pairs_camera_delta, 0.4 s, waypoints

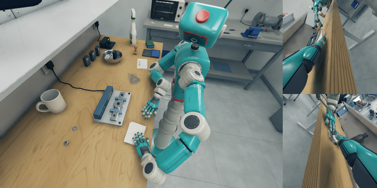R 53 103 685, -22 82 52, -50 36 -79, 12, tips 37 69 49, 18 94 64, 4 86 79, -12 97 63, -27 81 56. L 2 250 586, -25 44 86, 19 89 -41, 20, tips 37 -69 49, 18 -96 62, 3 -102 66, -12 -97 63, -26 -81 56. Camera 1550, 6 -68 -73

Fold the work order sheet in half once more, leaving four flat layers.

R: position x=+0 y=-1 z=+0 rotation rx=+0.1 ry=+0.1 rz=-0.1 grip=+8 thumb thumb_x=+0 thumb_y=+0 thumb_z=+1 index index_x=+0 index_y=+1 index_z=-1 middle middle_x=-1 middle_y=+15 middle_z=-12 ring ring_x=+0 ring_y=+0 ring_z=+1 little little_x=+0 little_y=+0 little_z=+0 | L: position x=+0 y=+2 z=+1 rotation rx=-0.4 ry=+0.1 rz=-0.2 grip=-3 thumb thumb_x=-1 thumb_y=+0 thumb_z=+0 index index_x=+0 index_y=+2 index_z=+0 middle middle_x=+0 middle_y=+3 middle_z=+4 ring ring_x=+0 ring_y=-1 ring_z=-1 little little_x=+0 little_y=+0 little_z=+0
